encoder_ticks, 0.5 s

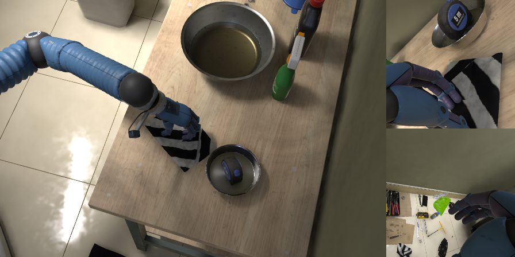R joints 112 18 -74 102 -112 102 -102, 688 103 1106, 0 0 -100, 100 0 0, 116, tips 15 -27 139, 23 111 142, 6 111 142, -11 112 137. L joints -44 54 84 110 55 -89 33, 277 938 896, 0 0 -100, -54 -84 1, 45, tips 15 -10 144, 23 -70 142, 6 -70 142, -10 -71 138. Torso joints 224. Camera 746 693 2107, -35 22 -91, 47 88 4
3317,2249,1210,3204,776,3210,890,116,15,-27,139,23,111,142,6,111,142,-11,112,137,1546,2658,3006,3298,2671,1033,2422,45,15,-10,144,23,-70,142,6,-70,142,-10,-71,138,224

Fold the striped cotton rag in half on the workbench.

3317,2249,1210,3204,776,3210,890,116,15,-27,139,23,111,142,6,111,142,-11,111,137,1549,2659,3001,3292,2666,1043,2420,65,15,2,142,23,-78,142,6,-78,142,-11,-79,138,224
